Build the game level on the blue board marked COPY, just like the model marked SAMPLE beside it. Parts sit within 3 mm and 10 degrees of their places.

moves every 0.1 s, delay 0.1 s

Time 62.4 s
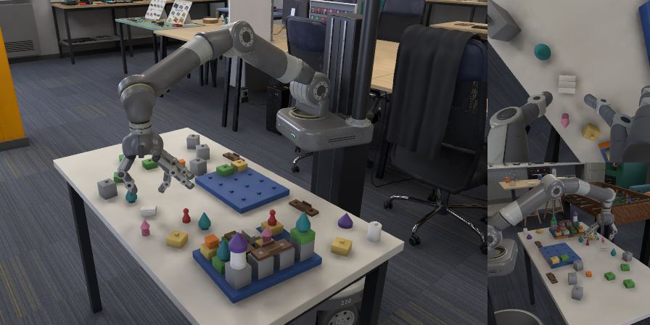C525 R429646532500600501599500512058t500458676i530625657m500539678r470624657e493552602

R500510500
R500505500
hold
R500500500
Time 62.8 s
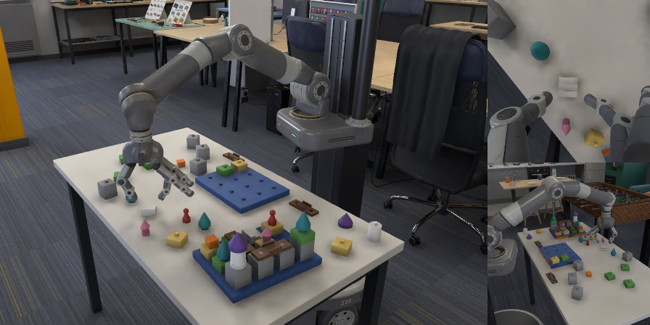C525 R428651531500600500599500512058t500458676i530625657m500539678r470624657e492554602

hold
hold
R500503500
R500506500
R500510500
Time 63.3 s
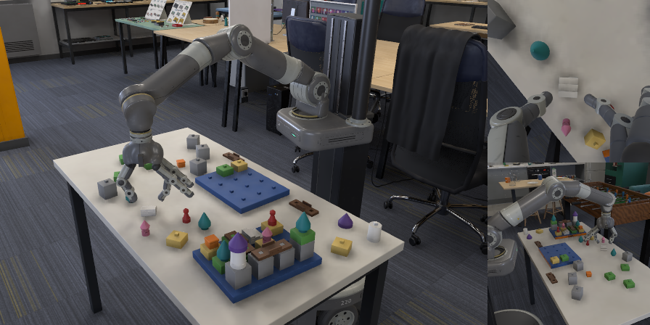C525 R428652531500600500599500511058t500458676i530625657m500539678r470624657e492554602

R500513500
R500514500
R499513499
R500512500
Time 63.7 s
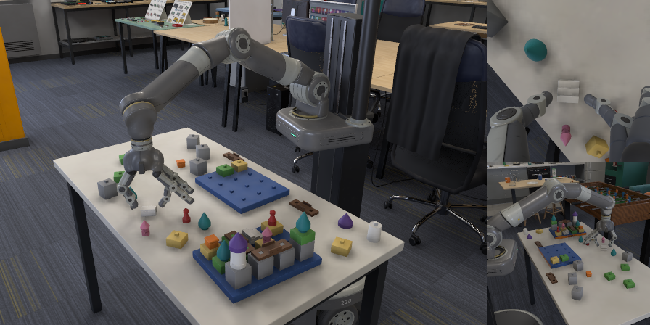C525 R428658531500600500599500512058t500458676i530625657m500539678r470624657e491556601

R500510500
R500506500
R500503500
R500501500
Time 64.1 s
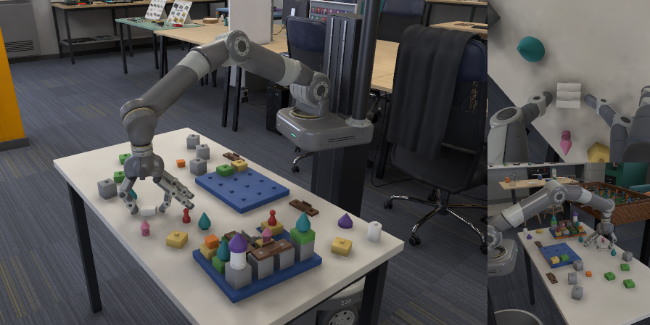C525 R428662531500600500599500511058t500458676i530625657m500539678r470624657e490558600

hold
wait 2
Rt500505500m500495500
hold
Rm500495500
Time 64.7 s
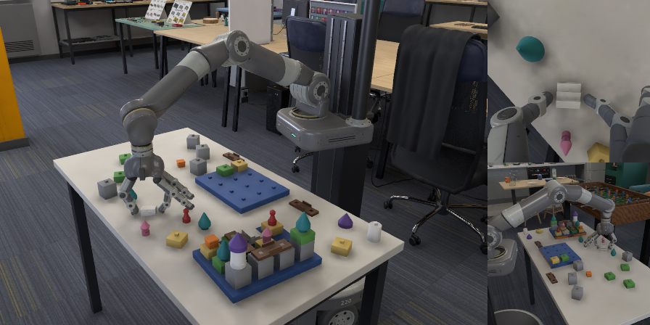C525 R428662531500600500599500512054t500460676i530625657m500537678r470624657e490558600

Rt500505500m500495500
Rt500505500m500495500
Rt500505500m500495500
Rt500505500m500495500
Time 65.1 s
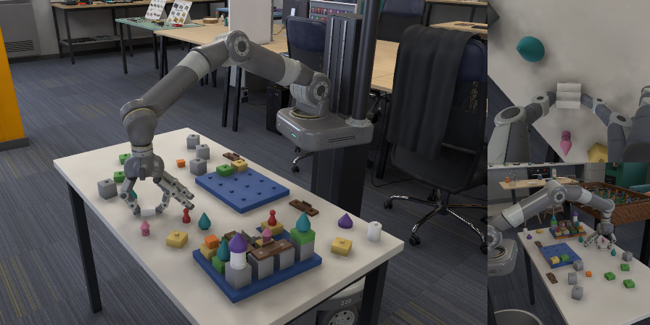C525 R428662531500600500599500512043t500465676i530625657m500531678r470624657e490558600

Rt500501500m500498500
Rt500504499i500497502m500492498r500498502
Rt500508497i500493506m500485495r500494505
Rt500511497i500493506m500482494r500493506
Ri500492506r500492506
Rt500512497i500492506m500483495r500492506
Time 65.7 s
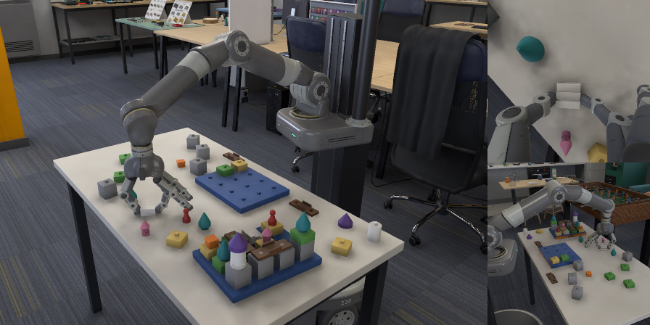C525 R428662531500600500599500512039t500467675i530619662m500529678r470619662e490558600

Ri500492506r500492506
Ri500492505r500492505
Ri500492505r500492505
Ri500492505r500493504
